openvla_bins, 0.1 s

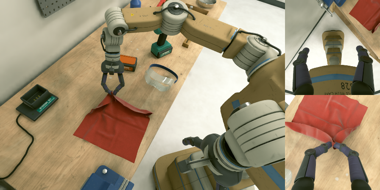R -131 -13 765, -8 89 46, -100 -4 -9, 0, tips 0 -8 145, 0 8 145. L 135 182 415, -8 56 82, -27 -81 52, 126, tips 0 75 146, 0 -74 147. Camera 709, 9 -56 -82

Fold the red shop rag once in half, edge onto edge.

128 125 135 121 131 133 0 128 128 128 128 128 128 128 128 128 128 128 128 255 128 128 128 128 128 128
